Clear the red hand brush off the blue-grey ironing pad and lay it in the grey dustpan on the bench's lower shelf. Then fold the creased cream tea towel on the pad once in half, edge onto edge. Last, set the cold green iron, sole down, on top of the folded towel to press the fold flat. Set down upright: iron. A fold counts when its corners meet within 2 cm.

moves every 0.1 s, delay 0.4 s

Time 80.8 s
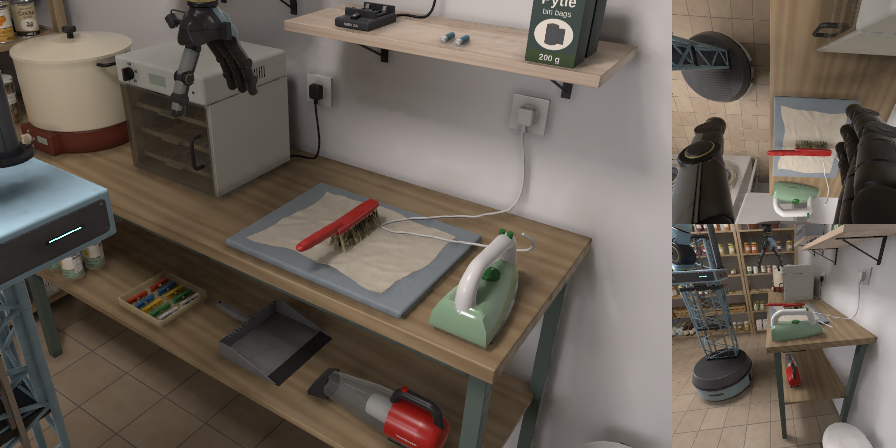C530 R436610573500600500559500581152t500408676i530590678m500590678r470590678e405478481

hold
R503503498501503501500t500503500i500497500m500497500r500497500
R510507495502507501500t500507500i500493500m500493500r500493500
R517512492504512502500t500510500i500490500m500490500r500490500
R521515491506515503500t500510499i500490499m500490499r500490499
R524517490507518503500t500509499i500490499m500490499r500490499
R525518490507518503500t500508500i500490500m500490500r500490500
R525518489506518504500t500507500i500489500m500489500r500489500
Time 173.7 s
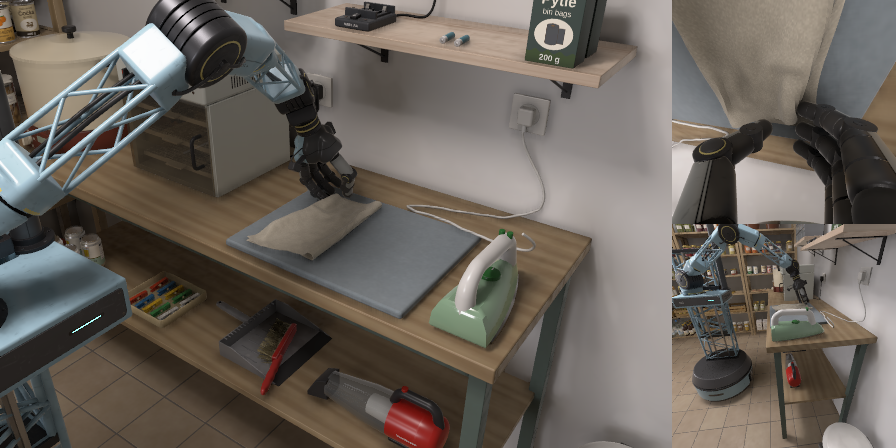C530 R501680604536592513426520564031t500472676i530525678m500526678r470525678e448562496

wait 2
R500501499i500502501
hold
R500501501
R501501503
R501502505
R502501507i500503501
R502500508
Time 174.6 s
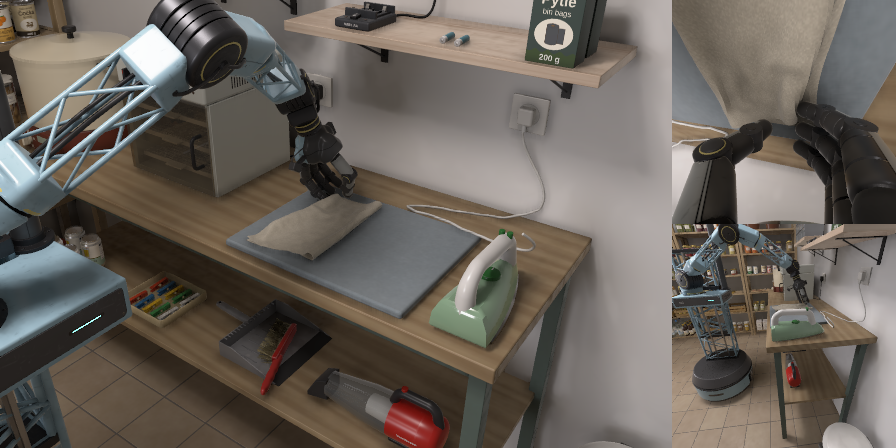C530 R501680604536592513426520564031t500472676i530525678m500526678r470525678e448562496

R502500508
R500500508i500505502
R501500508
R501500508i500505502
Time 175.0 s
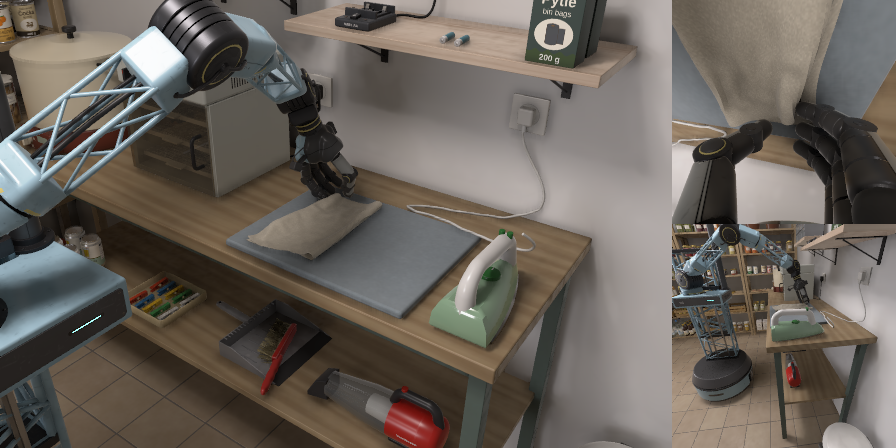C530 R501680605535593513426520564031t500472676i530523677m500526678r470525678e448564497

R502501507
R502501508i500505502
R502500508
R500500506
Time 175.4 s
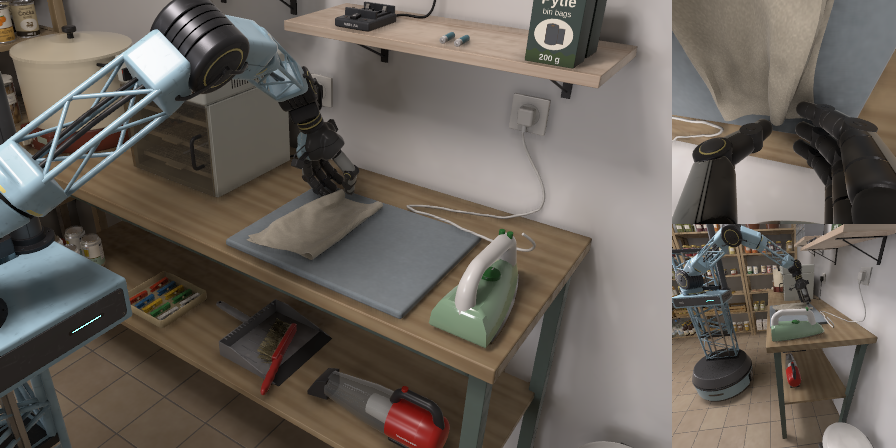C530 R502680609536593513426520564031t500472676i530525678m500526678r470525678e448565499

Ri500506502
hold
hold
R500501501
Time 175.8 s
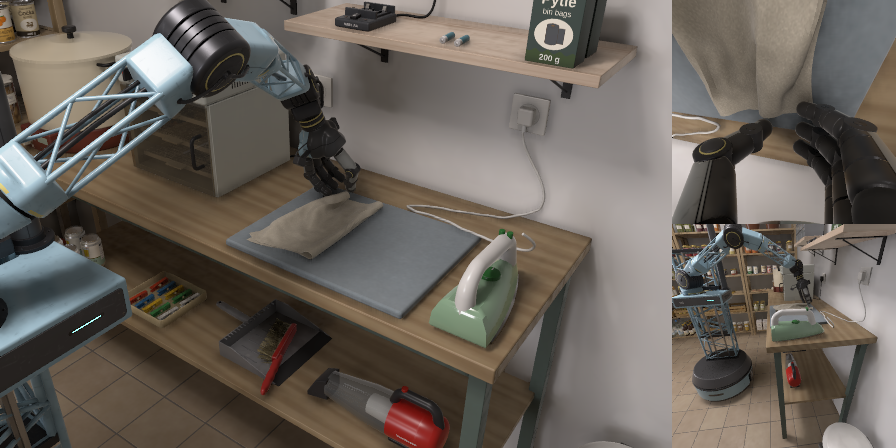C530 R503680611535593513425520564031t500472676i530525678m500526678r470525678e448568502

R500495501i500506501
R499484500
R502475496i500503500
R509471488i500497499
R517479480i500496499
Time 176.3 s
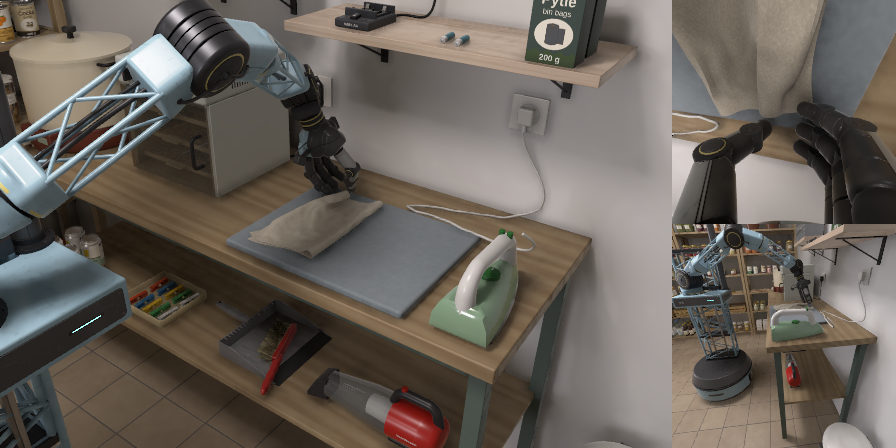C530 R503680612536593513425520564031t500472676i530525678m500526678r470525678e448568502

R524489476i500496499
R524498476
R522503478
R518505483
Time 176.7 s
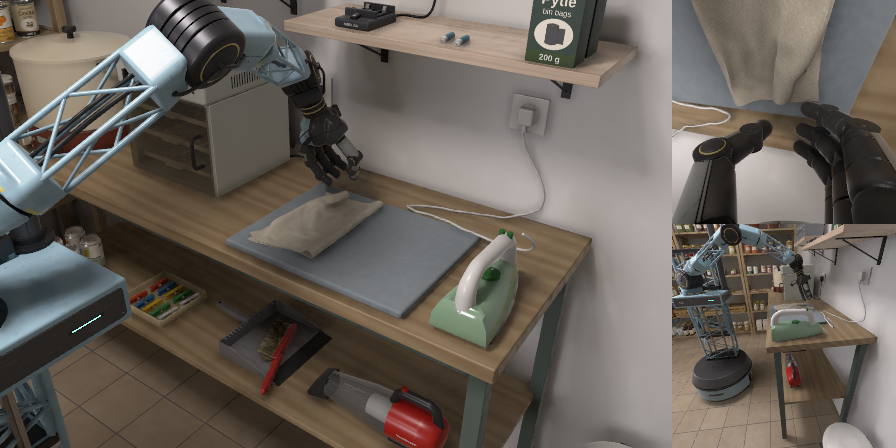C530 R505670609536592513426520564031t500472676i530529679m500526678r470525678e447563499

R515507487e509505491
R510506492e508506494
R505504496e504503497
hold
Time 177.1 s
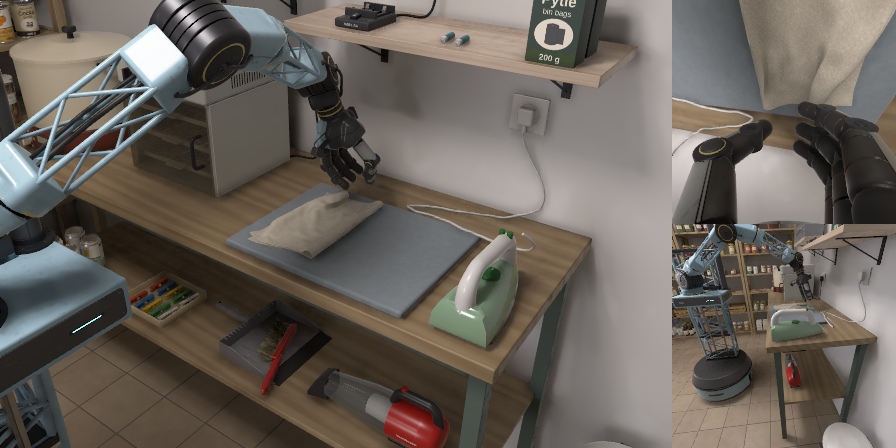C530 R514669601536592513426520564031t500472676i530526678m500526678r470525678e450561491

hold
hold
R503505497502499502500t500497500i500503500m500503500r500504500
R506511494503498505500t500493500i500507500m500507500r500507500
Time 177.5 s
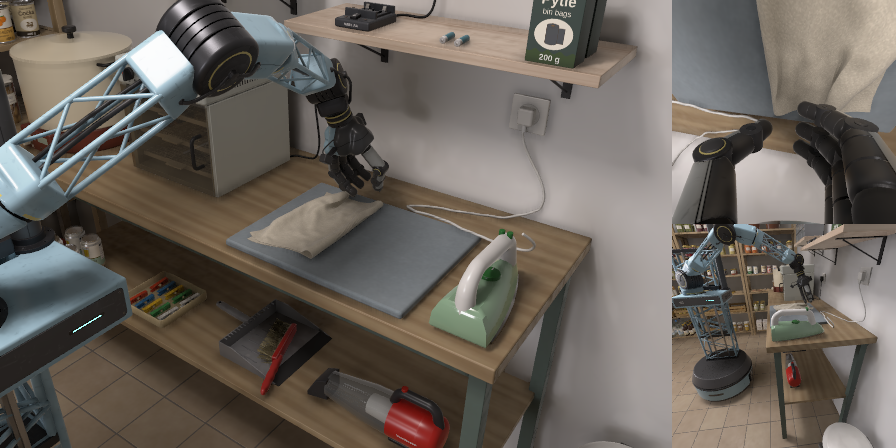C530 R518672597536592513426520564031t500472676i530526678m500526678r470525678e453563489

R509515491504498506500t500491500i500509500m500509500r500510500
R509514493505497506500
R507513494505497505500
R507511494504498505500
